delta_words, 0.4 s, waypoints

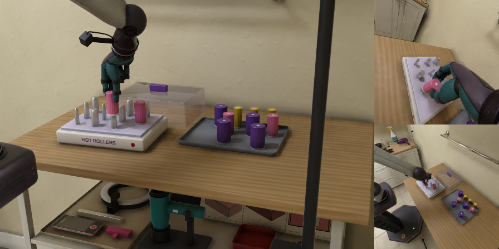R -203 348 1211, -1 100 -1, -46 0 89, 23, tips 15 28 124, 24 67 125, 6 64 125, -10 43 56, -22 41 51. Base. Camera 488, -1 34 94, 100 2 0

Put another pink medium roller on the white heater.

R left 1 down 12 away 1 close 15t502517495i499491497m500492497r500500500l500500500 B500500500
